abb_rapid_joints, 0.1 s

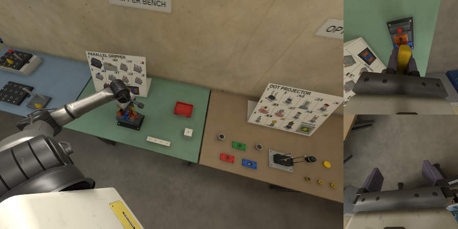R joints -32 103 8 120 88 -63 35, 367 -456 409, 0 0 -100, 0 -100 0, 94. L joints -21 51 6 107 -130 85 109, 309 498 223, -1 0 -100, -99 -16 1, 17. Torso joints 673. Base. Head 45 64. Camera 204 44 941, 31 31 -90, 71 -71 0
T_ROB_R: MoveAbsJ [-31.9,103.4,7.6,120.2,87.5,-62.8,35.4], vmax, fine, tool0;
T_ROB_R: g_MoveTo 94.0;
T_ROB_L: MoveAbsJ [-20.5,51.3,6.2,107.3,-129.8,85.5,108.7], vmax, fine, tool0;
T_ROB_L: g_MoveTo 17.3;
Set_torso [673.2];
Set_base [0.0,0.0,0.0];
Set_head [44.9,64.1];

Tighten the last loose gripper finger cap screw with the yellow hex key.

T_ROB_R: MoveAbsJ [-31.8,103.4,7.6,120.2,87.6,-62.8,35.4], vmax, fine, tool0;
T_ROB_L: MoveAbsJ [-21.9,58.2,1.1,107.6,-125.8,78.8,83.0], vmax, fine, tool0;
T_ROB_L: g_MoveTo 7.7;
